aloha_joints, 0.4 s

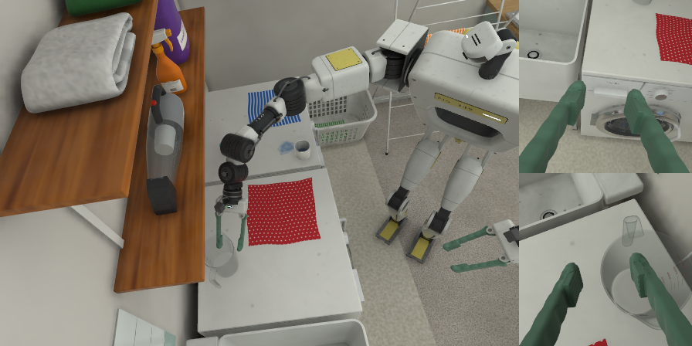R joints 116 37 -81 45 -50 8 -113, 894 -405 185, 63 31 -71, 49 -87 6, 54. L joints 125 64 -88 135 -42 -14 -71, 562 168 270, 55 -60 -58, -74 -68 0, 44. Torso joints 434. Camera 1079 74 1238, -36 -45 -82, -63 76 -14
[2.181, 1.118, -1.541, 2.349, -0.737, -0.250, -1.237, 0.36, 2.021, 0.652, -1.420, 0.782, -0.878, 0.147, -1.971, 0.43, 0.434]

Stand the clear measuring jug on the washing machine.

[2.181, 1.118, -1.541, 2.348, -0.737, -0.250, -1.237, 0.36, 2.008, 0.651, -1.419, 0.786, -0.865, 0.141, -1.970, 0.43, 0.434]
